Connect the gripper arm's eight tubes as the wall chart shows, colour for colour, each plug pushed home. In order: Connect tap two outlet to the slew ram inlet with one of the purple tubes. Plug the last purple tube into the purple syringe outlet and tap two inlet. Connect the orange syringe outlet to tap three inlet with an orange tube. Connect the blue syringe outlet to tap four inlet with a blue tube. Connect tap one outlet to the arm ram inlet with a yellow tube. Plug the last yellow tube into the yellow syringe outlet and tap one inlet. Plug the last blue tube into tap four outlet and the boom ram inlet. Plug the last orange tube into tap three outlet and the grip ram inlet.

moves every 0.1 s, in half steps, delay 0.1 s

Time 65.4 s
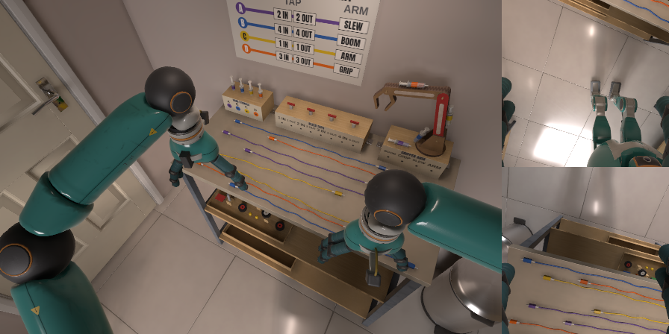C553 R538642297501600500402501520126t500425646i512574647m488574647e600597257 L464621335500600500598500480126t500575645i512426647m488426647e413589287

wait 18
Rt500501500i500499500m500499500 L504500499501500498500t500499500i500501500m500501500
R508504500500506500500t500509500i500491500m500491500 L523504499498498487500t500491500i500509500m500509500
R516510501500512500500t500512500i500488500m500488500 L549510498495494475500t500488500i500512500m500512500
R525514501500518500500t500511500i500489500m500489500 L575510494492490460500t500489500i500511500m500511500
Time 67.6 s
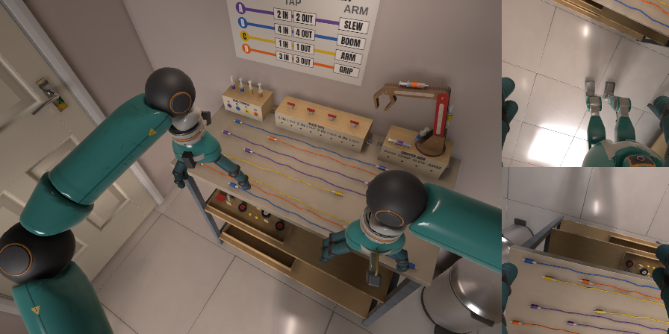C553 R539643297501600500403501523121t500430646i512568647m488568647e600597257 L467621335507600499598493481122t500570646i512431647m488431647e413589288

R533518502500522500500t500508499i500490499m500490499 L596504488487486448500t500492500i500511500m500511500
R537520501500526500500t500507500i500489500m500489500 L607492485481478440500t500493500i500511500m500511500
R539522502500530500500t500506500i500489500m500489500 L612480485474474435500t500494500i500511500m500511500
R541522504500530500500t500506500i500488500m500488500 L607464487468470435500t500494500i500511500m500511500
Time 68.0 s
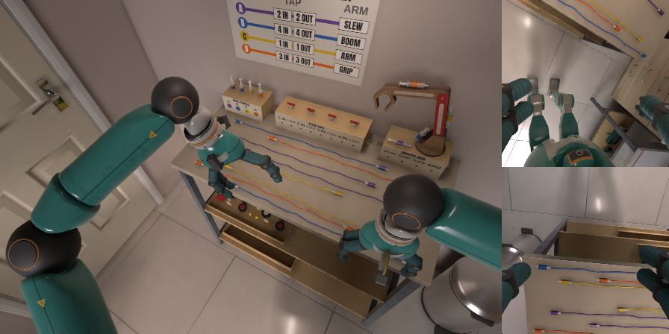C553 R546647297500600500408500540096t500442646i512554647m488554647e605599254 L489621332544589492589455496096t500559646i512445647m488445647e411594291

R541522504500528500500t500507499i500489496m500489496 L597452490463468436500t500494500i500511497m500511497
R541522502500528500500t500508500i500489492m500489492 L582440498459464437500t500493500i500511493m500511493
R539524502500530500500t500508500i500487485m500487485e522506477 L569432507454462440500t500492500i500512487m500512487
R539522502500530500500t500509497i500488487m500488487 L557428520449462442500t500491497i500512486m500512486
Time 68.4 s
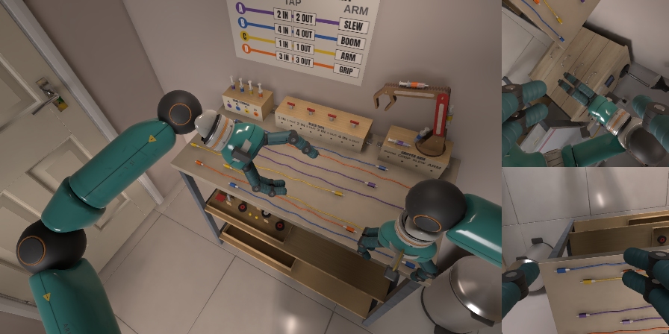C553 R555652298500600500419500559073t500450645i512539641m488539641e610602250 L510609331581557487558425532075t500551646i512460642m488460642e408600294

R539522502500528500500t500509494i500489492m500489492 L545426531444462443500t500491494i500511491m500511491
R541524502500528500500t500509490i500490497m500490497 L528432544441460446500t500491491i500510496m500510496
R541522502500530500500t500512486i500494499m500494499 L515436553438458449500t500490488i500510499m500510499
R541522502500530500500t500511489i500494499m500494499 L499446563433458452500t500489489i500506499m500506499
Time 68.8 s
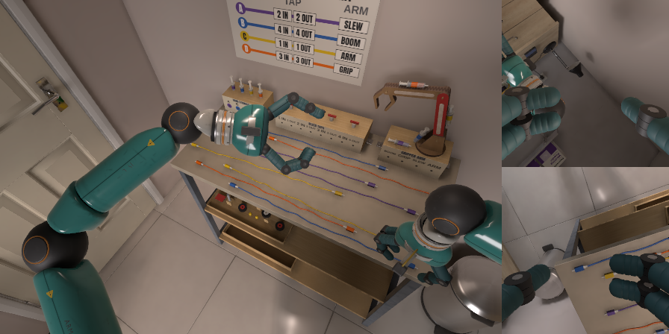C553 R563656298500600500434500575047t500462638i512526631m488526631e615604245 L518593339599517499512433573049t500539639i512473631m488473631e405605295

R539522502501530498500t500508494i500495500m500495500 L488458572433460454500t500491492i500506499m500506499
R539522502501528498500t500506498i500495500m500495500 L477476581432460456500t500493497
R541522502500528500500t500505500i500497500m500497500 L467492586429458459500t500494499
R541522502500530500500t500506500 L458512587426458462500t500495500
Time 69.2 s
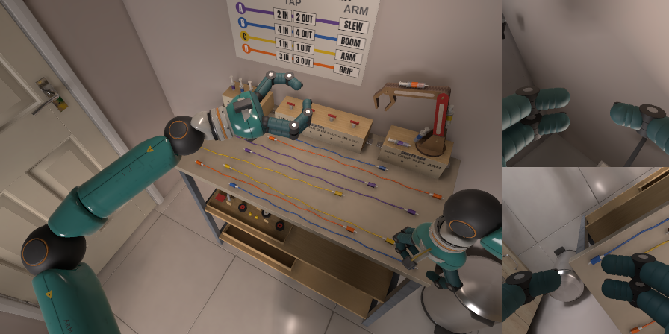C553 R572661299500600500452500588031t500473629i512520631m488520631e619607241 L515585356595490528470481594031t500528629i512480630m488480630e402608295

R539522502500530500500 L453526584426458462500
R539522502500528500500t500507498i500495498m500495498 L446548580425458466500t500494498i500503499m500503499
R541522502500528500500t500501500i500499500m500499500e510506480 L439566573422458469500t500497500i500500501m500500501
R541522502500530500500t500505498i500495498m500495498 L435584561423456472500t500497499i500503499m500503499e496472480
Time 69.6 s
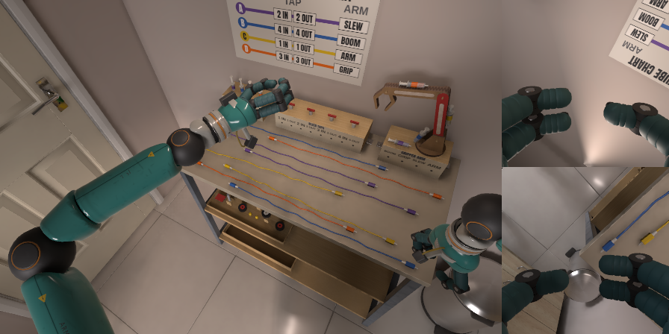C553 R580666299500600500472500596021t500479629i512518630m488518630e622610238 L504593374578492562447542573024t500522629i512482630m488482630e400606293

R539522502500530500500t500500501i500502501m500502501 L435600547424456474500t500493497i500506497m500506497e499476483
R539522502500528500500 L434614532423456478500t500499501i500499500m500499500e497486489
R541522502500528500500 L435622515422456482500e493500496
R541522502501530498500 L435630492421456486500e487512500
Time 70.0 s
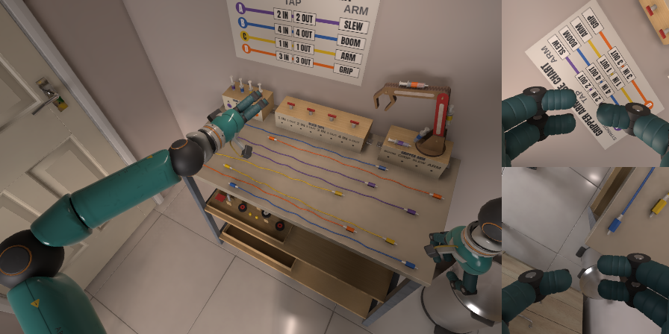C553 R589671300500600500494500600021t500480629i512518630m488518630e624612234 L489616384556521580443580518018t500518628i512484629m488484629e399601289

R539524502501530498500 L436636472420456488500
R537528501500528500500 L436634451421456492500
R535532501500526500500 L437628432421456496500
R531538501500520500500 L439620412424458503500e495498494
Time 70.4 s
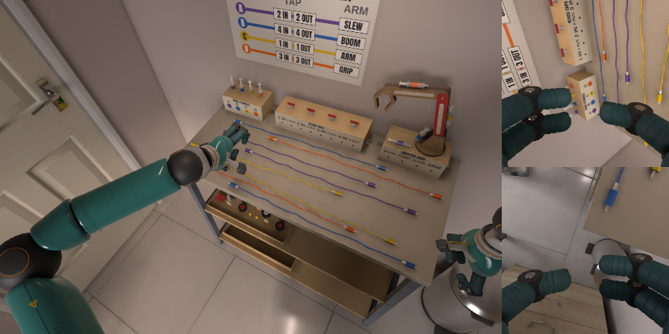C553 R597677300500600500516500599022t500480629i512519630m488519630e626614231 L474645376534563570455576453023t500520630i512481630m488481630e396604289

R522544503500516500500 L438608397424460508500e495498494
R510548501 L438592382425462512500e495498494
R504548501 L439578374426464517500
R500540500 L444554376433470519500
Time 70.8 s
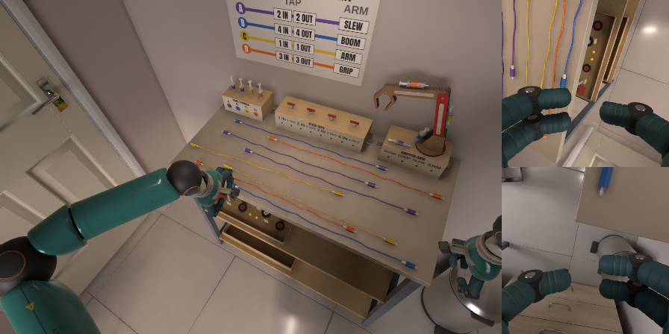C553 R601686301500600499525501597022t500480629i512519631m488519631e627617231 L460669351513594532473535410023t500520630i512481630m488481630e394604287

R500532500 L453542389442476518500e491518503
R500522500 L471556432465486512500
R500514500 L488578477
L500576500
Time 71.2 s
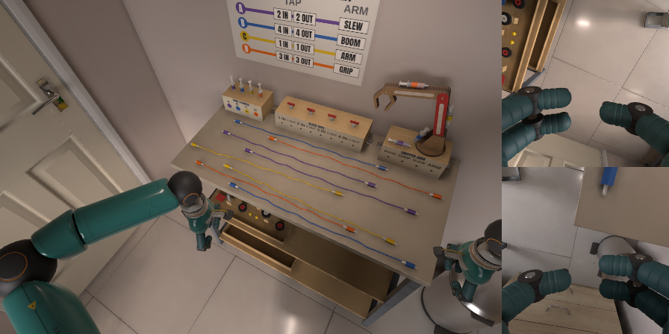C553 R601692301500600500525500597022t500480629i512519631m488519631e627619232 L452681331500600500485500401023t500520630i512481630m488481630e392608287

L501560503500500500500
L502538501
L500520500
L500508500
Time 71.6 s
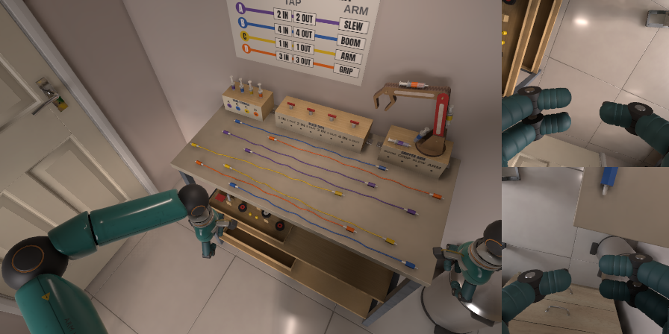C553 R601693301500600500525500597022t500480629i512519631m488519631e627619232 L452692331500600500485500401023t500520630i512481630m488481630e393612291

hold
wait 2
B501501500
B503503498
R500500500500502500500 B507507496
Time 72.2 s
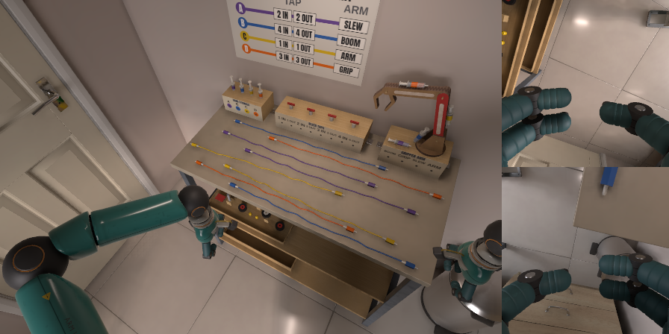C553 R601693301500600500525500597022t500480629i512519631m488519631e627619232 L452693332500600500485500401023t500520630i512481630m488481630e393612291

B511511494
L499502504 B515514493
B519517491
B522521489
